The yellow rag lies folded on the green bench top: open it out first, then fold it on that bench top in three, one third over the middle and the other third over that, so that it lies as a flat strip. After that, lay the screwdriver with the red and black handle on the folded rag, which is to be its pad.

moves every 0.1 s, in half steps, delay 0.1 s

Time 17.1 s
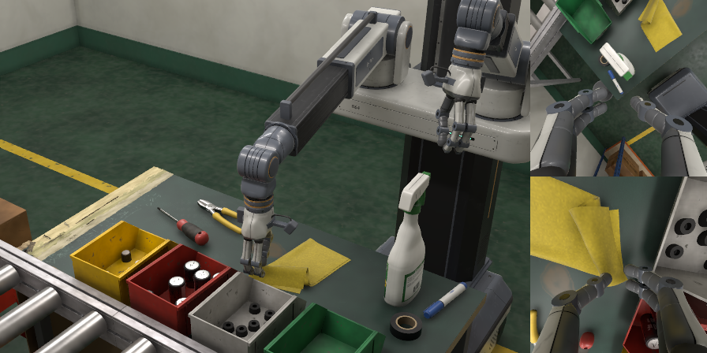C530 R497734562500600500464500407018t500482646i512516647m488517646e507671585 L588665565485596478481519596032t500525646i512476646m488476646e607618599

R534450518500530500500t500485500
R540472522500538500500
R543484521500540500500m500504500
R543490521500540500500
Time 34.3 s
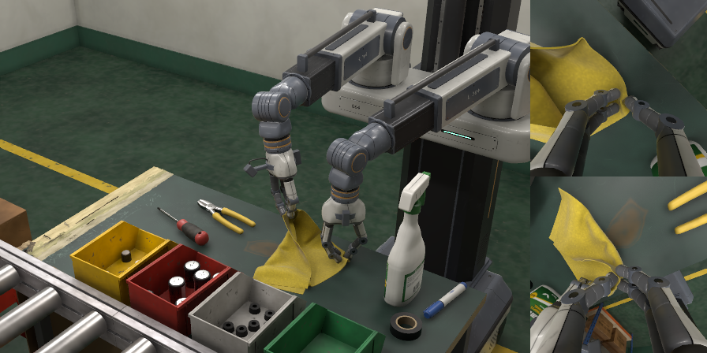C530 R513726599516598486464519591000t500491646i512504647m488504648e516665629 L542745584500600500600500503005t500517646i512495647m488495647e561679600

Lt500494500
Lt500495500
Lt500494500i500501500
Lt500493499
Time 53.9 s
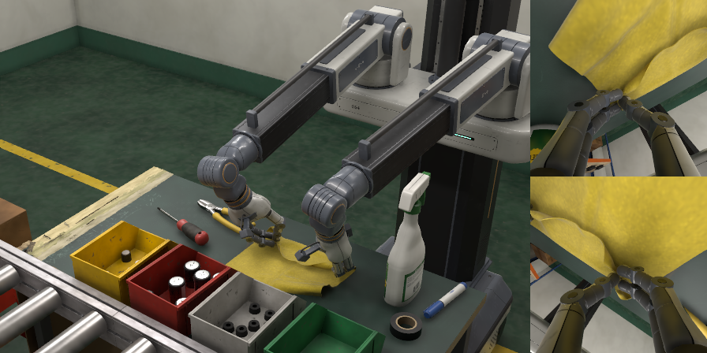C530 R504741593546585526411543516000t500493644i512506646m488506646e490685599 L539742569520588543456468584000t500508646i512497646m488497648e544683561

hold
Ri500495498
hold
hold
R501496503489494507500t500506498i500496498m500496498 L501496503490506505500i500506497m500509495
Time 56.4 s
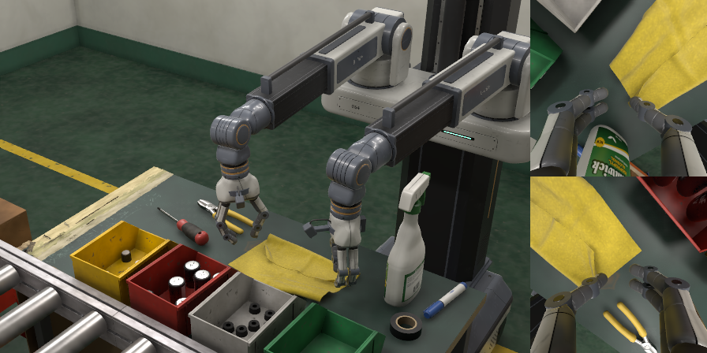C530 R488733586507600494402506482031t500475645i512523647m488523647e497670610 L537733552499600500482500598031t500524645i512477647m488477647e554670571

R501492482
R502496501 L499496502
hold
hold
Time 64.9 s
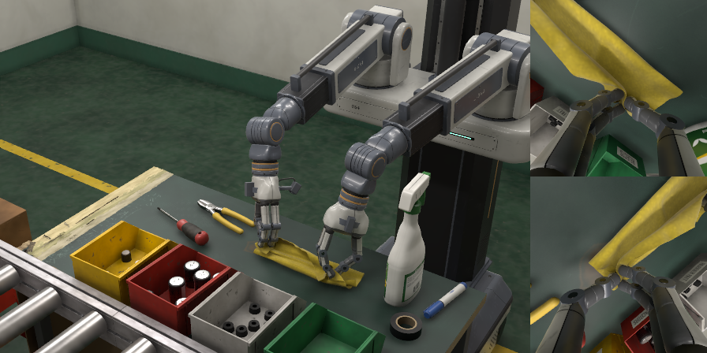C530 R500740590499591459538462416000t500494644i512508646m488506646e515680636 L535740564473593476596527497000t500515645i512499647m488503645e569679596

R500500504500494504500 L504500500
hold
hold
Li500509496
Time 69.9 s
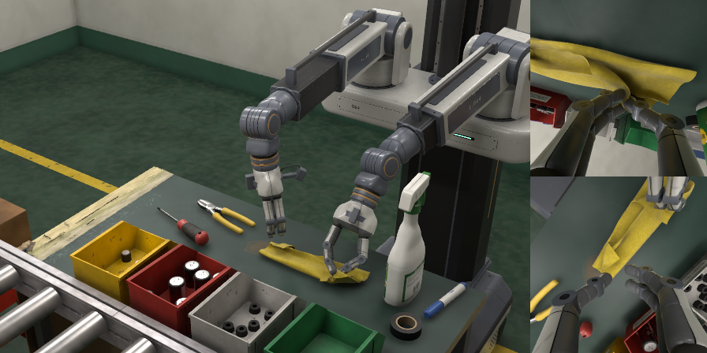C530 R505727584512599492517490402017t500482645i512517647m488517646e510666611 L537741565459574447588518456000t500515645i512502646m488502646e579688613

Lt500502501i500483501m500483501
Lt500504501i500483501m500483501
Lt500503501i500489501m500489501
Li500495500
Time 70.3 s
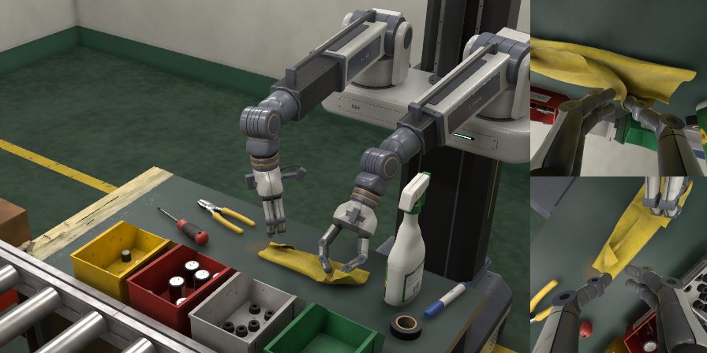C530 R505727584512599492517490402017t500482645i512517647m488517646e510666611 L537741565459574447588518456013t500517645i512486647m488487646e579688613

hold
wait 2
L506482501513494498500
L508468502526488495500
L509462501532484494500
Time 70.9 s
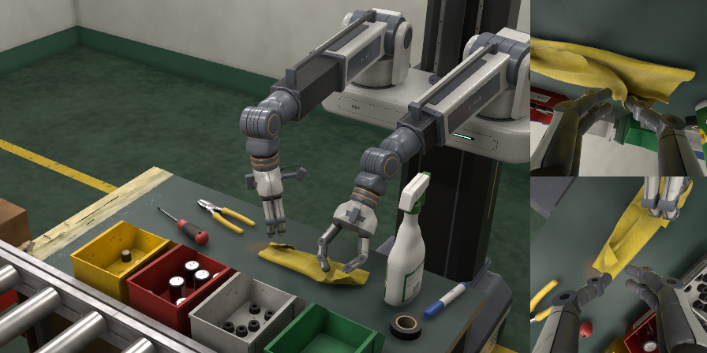C530 R505727584512599492517490402017t500482645i512517647m488517646e510666611 L537740565460576448589518458017t500518646i512483647m488484647e579686613

R501498503500502500500t500496500i500504500m500504500 L509466501532482494500t500504500i500496500m500496500
R501498503502504501500t500489500i500511500m500511500 L508472498532480494500t500505500i500495500m500495500
R501500505502508501500 L509476493531480491500i500496500
R500500507502508501500 L506482490530480490500
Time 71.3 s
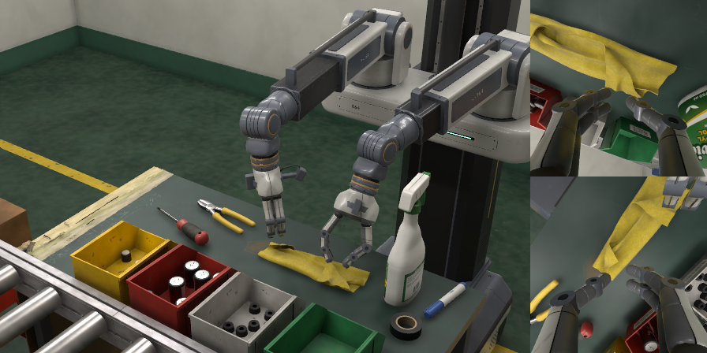C530 R505727584511599492516490402024t500479645i512520647m488520646e510666611 L539733565469588463594522475022t500520646i512481647m488481647e575676605

R499500509502508501500 L506486490528478489500
R500500507502510501500 L506486490529478487500
R500500507502510501500 L507486488529478487500
R500500507502510501500 L507486488530478490500
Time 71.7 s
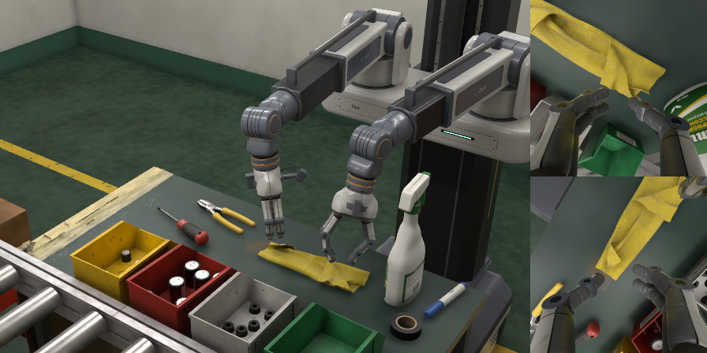C530 R505728586510599493510492401039t500471645i512527647m488527646e510666612 L541731563481596478598518494026t500522646i512479647m488479647e569670595

R499500509502510501500 L506488490528480489500
R499500509502510501500 L506486490528480489500
R500498507502508501500 L506488490528480489500
R501498505 L506492494519486492500
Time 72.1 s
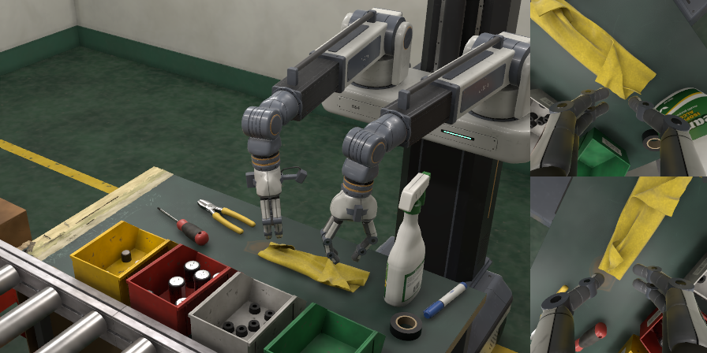C530 R504728587509599493502493400039t500471645i512528647m488527646e511666613 L542729561491600496599509511027t500522646i512479647m488479647e564666582

R501498503502502501500 L504496498
hold
hold
R519518500503508507500
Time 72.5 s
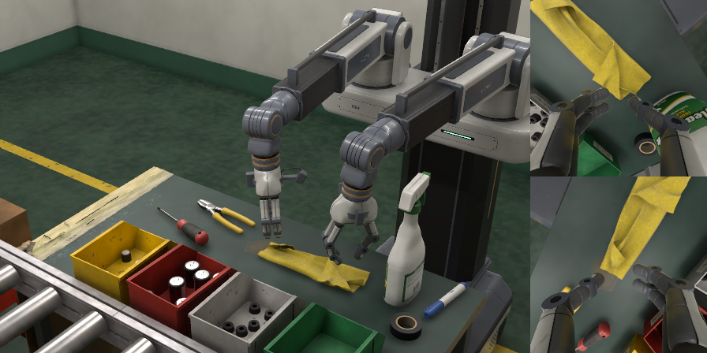C530 R504728588508599494500494400039t500471645i512528647m488528646e511667613 L543728560495600504598505518027t500522646i512479647m488479647e562666577

R534540497509514512500
R536548498509512512500
R522542499507508509500
R511538502
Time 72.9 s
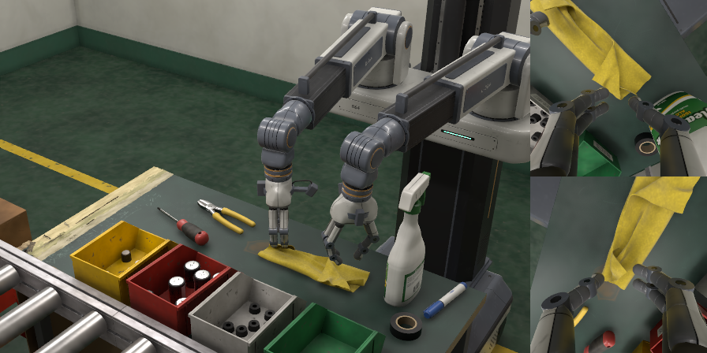C530 R509735587502600498494498400039t500471645i512528647m488528646e518672611 L543728560495600504598505518027t500522646i512479647m488479647e562666577

R504534500
R502520501
hold
hold
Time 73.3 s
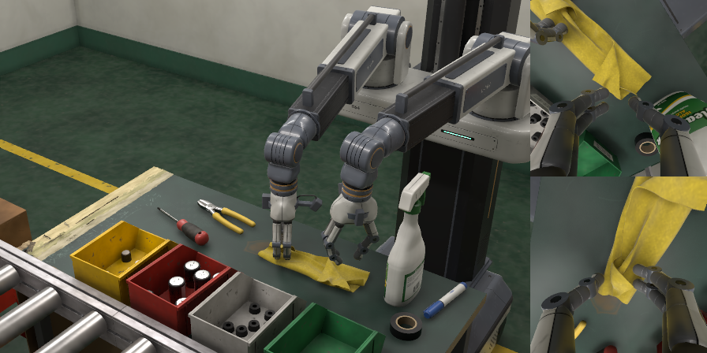C530 R510742587500600500492500400039t500471645i512528647m488527646e520678610 L543728560495600504598505518027t500522646i512479647m488479647e562666577

hold
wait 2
Rt500505500i500495500m500495500
hold
Rt500505500i500495500
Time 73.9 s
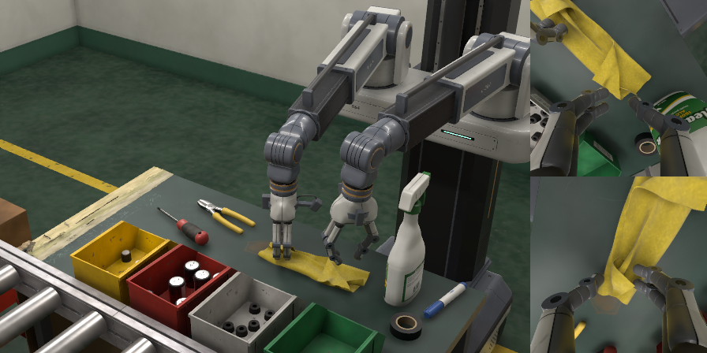C530 R510742587500600500492500400038t500472645i512527647m488527646e520678610 L543728560495600504598505518027t500522646i512479647m488479647e562666577

Rt500505500i500495500m500495500
Rt500505500i500495500m500496500
Rt500505500i500495500m500496500
Rt500505500i500495500m500495500
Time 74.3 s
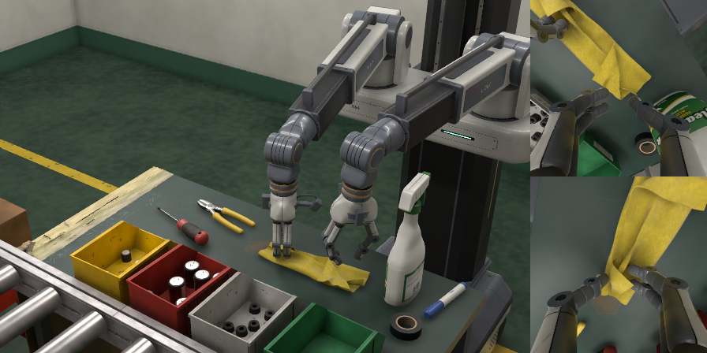C530 R510742587500600500492500400025t500479645i512521647m488521646e520678610 L543728560495600504598505518027t500522646i512479647m488479647e562666577

Rt500505500i500495500
Rt500505500i500495500m500495500
Rt500505500i500495500m500495500
Rt500505500i500495500m500495500
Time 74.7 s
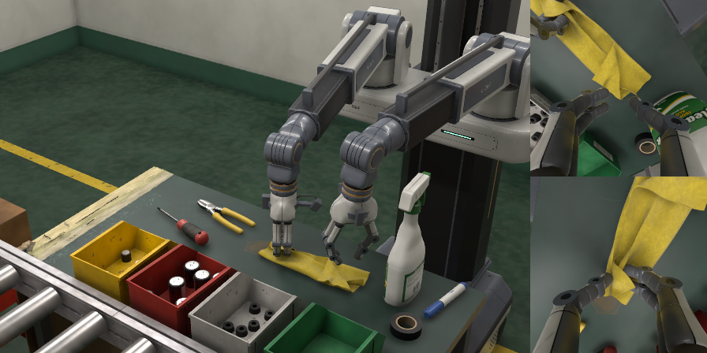C530 R510742587500600500492500400014t500484645i512515647m488516646e520678610 L543728560495600504598505518027t500522646i512479647m488479647e562666577

Rt500505500i500495500m500495500
Rt500505500i500495500m500495500
Rt500505500i500494500m500495500
Rt500505500i500494500m500495500
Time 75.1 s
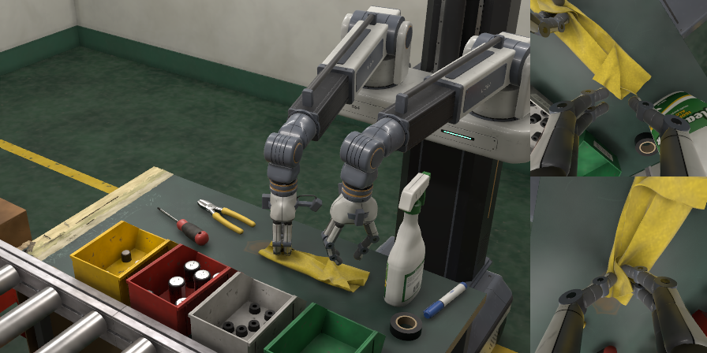C530 R510742587500600500492500400003t500490645i512510647m488511647e520678610 L543728560495600504598505518027t500522646i512479647m488479647e562666577

Rt500505500i500494500m500495500
Rt500505500i500494500m500495500
Rt500505500i500494499m500495500
Rt500502499m500494499
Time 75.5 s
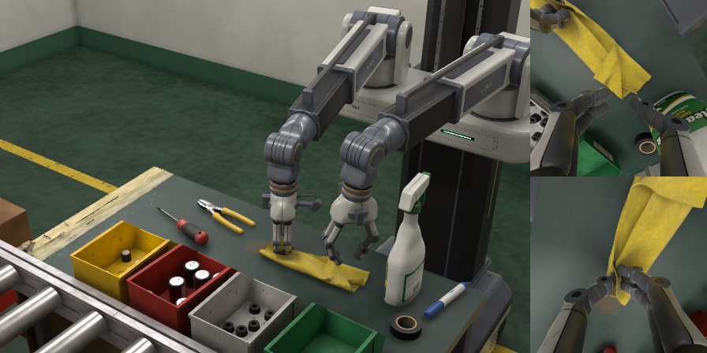C530 R510742587500600500492500400000t500494647i512506649m488506648e520678610 L543728560495600504598505518027t500522646i512479647m488479647e562666577

Rt500507497i500493497m500496498
Rt500510495i500490496m500493497
Rt500514494i500488495m500492496
Rt500513494
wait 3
R497480510
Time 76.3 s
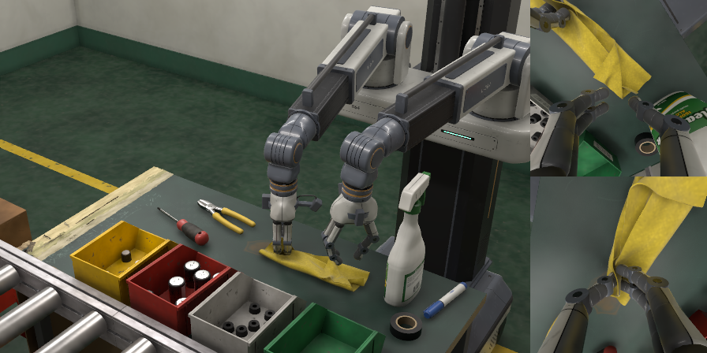C530 R510742587500600500492500400000t500494647i512505649m488505647e520678610 L543728560495600504598505518027t500522646i512479647m488479647e562666577

R489466519498498499500
R478466522492490493500
R467478520488482486500
R459486517485478482500
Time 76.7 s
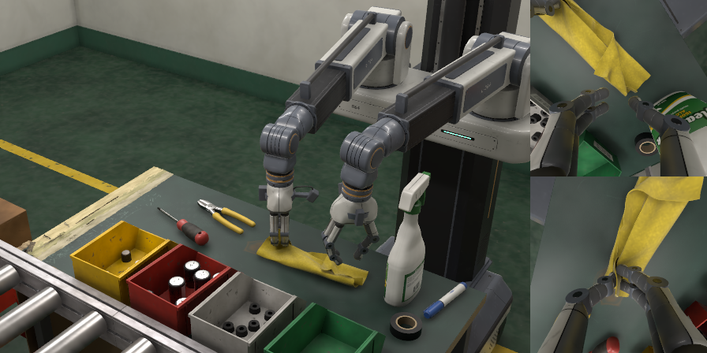C530 R508738590502600498495498400000t500495647i512505648m488505647e517674614 L543728560494600504598505518027t500522646i512479647m488479647e562666577

R460488516487478483500
R475492511492486490500
R490496505495494497500
hold
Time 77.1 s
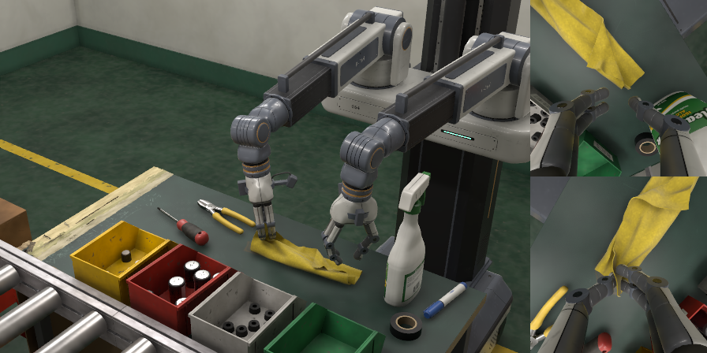C530 R501736592514599490508489401000t500495647i512504648m488505647e506673619 L543728560495600504598505518027t500522646i512479647m488479647e562666577

hold
hold
hold
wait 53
R502498501495488497500 L492500509504492500500t500502500i500498500m500498500
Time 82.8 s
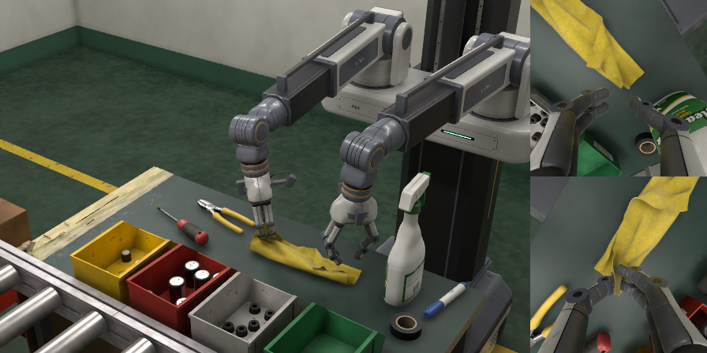C530 R501736592514598490508488401000t500495647i512504648m488505647e505673620 L543728560495600504598505518027t500522646i512479647m488479647e562666577

R501500503488478493500 L481502516510486499500t500506500i500493500m500493500
R499502502485472491500 L473504521513482498500t500506500
R499502502485472491500 L473504521514480497500
R501502503488476493500 L471510525513478494500
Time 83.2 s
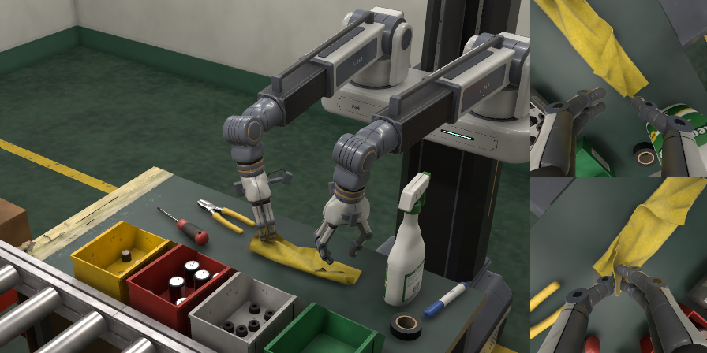C530 R501736592521597485523480405000t500495646i512504648m488505647e503674622 L539729564495599510596502528037t500528646i512473647m488473647e559666576

R501500503491484495500 L468516525514478492500
R502498501497492498500 L468522525512478491500
L471524525510480492500
L479528520506486494500
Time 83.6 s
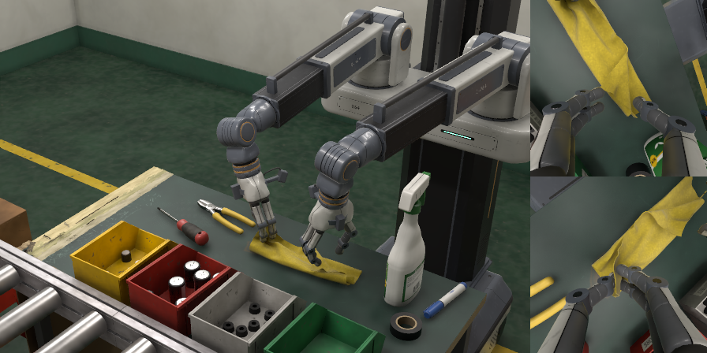C530 R501737592526595482531475408000t500495646i512504648m488505647e500676624 L532733569499598518590493542040t500529646i512472647m488472647e551670575

L488530512505492496500
L495530504
L499526502500498500500
L502516501
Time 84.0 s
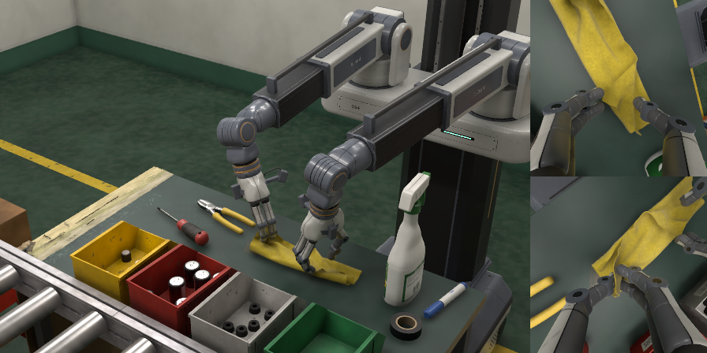C530 R501737592525595482531475408000t500495646i512504648m488505647e500676623 L530740571500598521588490547040t500529646i512472647m488472647e547676575

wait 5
L501496503
hold
hold
hold
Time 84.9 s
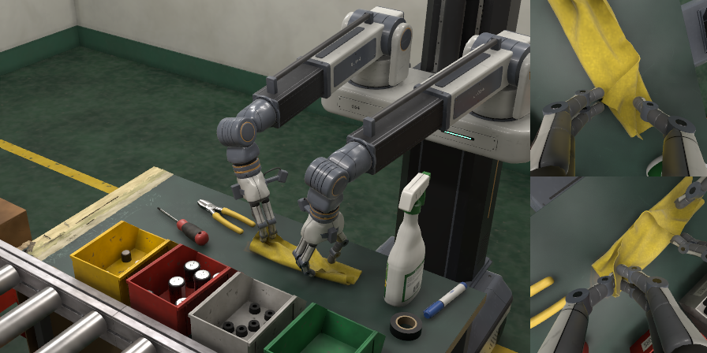C530 R501737592525595482531475408000t500495646i512504648m488505647e500676623 L530741571500598521588490547040t500529646i512472647m488472647e547678576

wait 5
L499502502491502499500
L497508501485502498500
L501506503
L503500502496500500500
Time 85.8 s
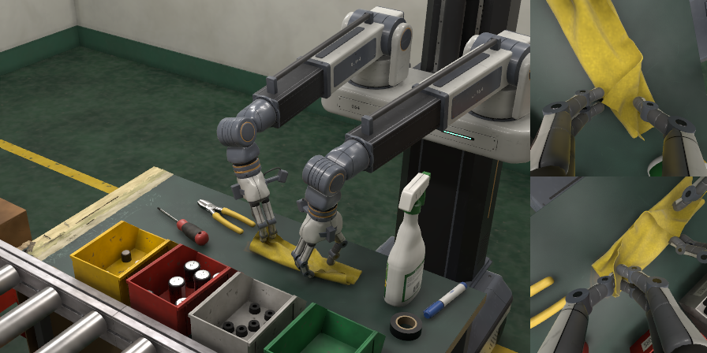C530 R501737592525595482531475408000t500495646i512504648m488505647e500676623 L529742571501599514588492547040t500529646i512472647m488472647e547678578

L507496504
L507496504
L505496503
Lt500496500i500505500m500505500
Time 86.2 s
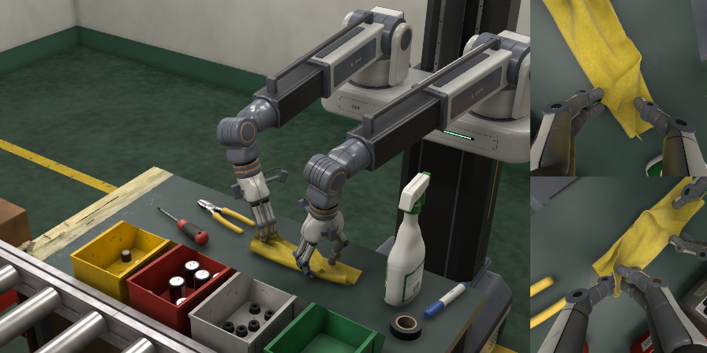C530 R501737592525595482531475408000t500495646i512504648m488505647e500676623 L530742571501599514588493547040t500529646i512472647m488472647e547678580

Lt500495500m500506500
Lt500495500i500505500
Lt500495500i500505500m500506500
Lt500495500i500505500m500506500
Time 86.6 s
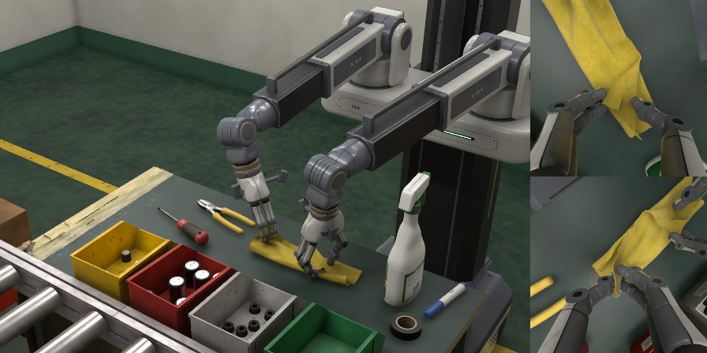C530 R501737592525595482531475408000t500495646i512504648m488505647e500676623 L530742571501599514588493547030t500524646i512477647m488477647e547678580

Lt500495500i500505500m500506500
Lt500495500i500505500m500506500
Lt500495500i500505500m500506500
Lt500495500i500505500m500506500
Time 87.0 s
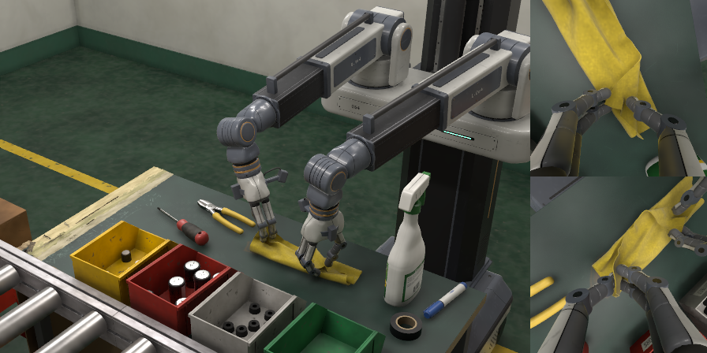C530 R501737592525595482531475408000t500495646i512504648m488505647e500676623 L530742571501599514588493547018t500518646i512482647m488484647e547678580

Lt500495500i500505500m500506500
Lt500495500i500505500m500506500
Lt500495500i500505500m500506500
Lt500495500i500506500m500506499
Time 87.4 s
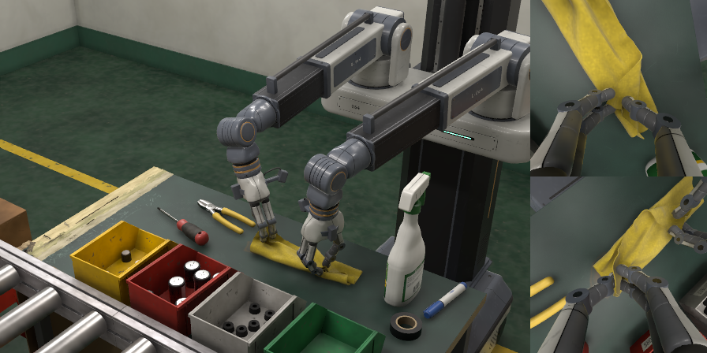C530 R501737592525595482531475408000t500495646i512504648m488505647e500676623 L530742571501599514588493547006t500512646i512488647m488490647e547678580

Lt500495500i500506500m500507499
Lt500495500i500506500m500506500
Lt500495500i500506500m500505500
Lt500494500i500506500
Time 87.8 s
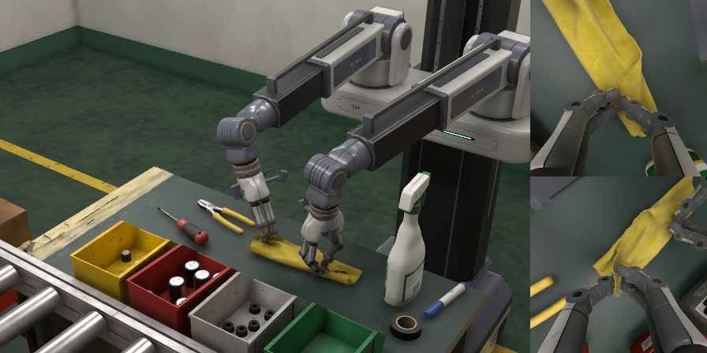C530 R501737592525595482531475408000t500495646i512504648m488505647e500676623 L530742571501599514588493547000t500507646i512494647m488496648e547678580

Lt500497499i500502499m500504498
Lt500493497i500505498m500508497
Lt500489495i500507497m500511496
Lt500488494i500508496m500511495
Li500507497m500511495
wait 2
L512486500497508505500t500490495
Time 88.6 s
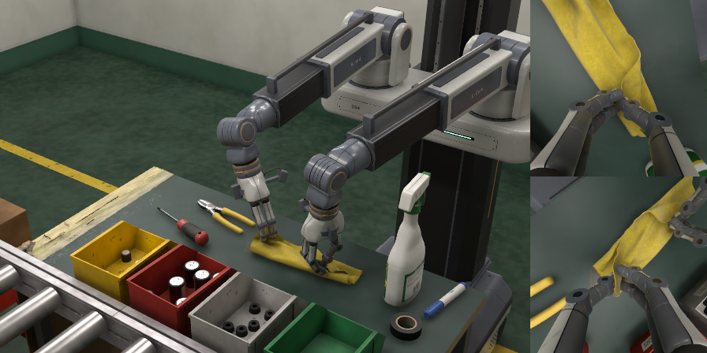C530 R501737592525595482531475408000t500495646i512504648m488505647e500676623 L530742571501599514588493547000t500505646i512499646m488496648e547678580

L520474498495516509500
L525468497494518510500
L524472496496518511500
L515482498498512508500
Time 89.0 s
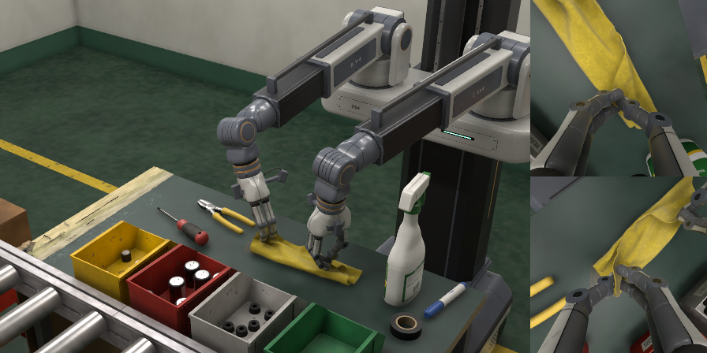C530 R501737592525595482531475408000t500495646i512504648m488505647e500676623 L533739570497599511592498540000t500505646i512499646m488496648e552675581

L507492500498504503500
L500496500
hold
hold
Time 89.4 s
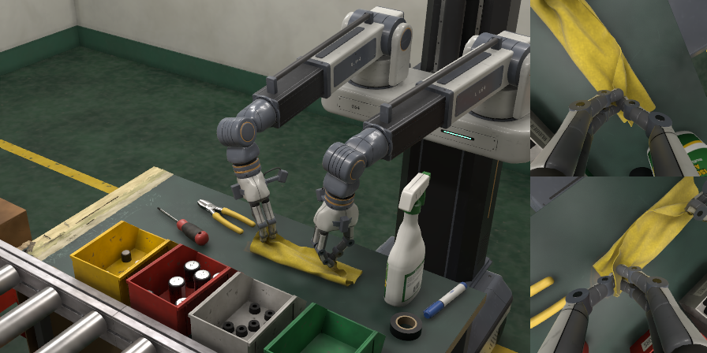C530 R501737592525595482531475408000t500495646i512504648m488505647e500676623 L535737570494599510594502535000t500505646i512499646m488496648e556673582

hold
L504488489497504501500
L509478477495510504500
L510472471494512506500
L509474473492512505500
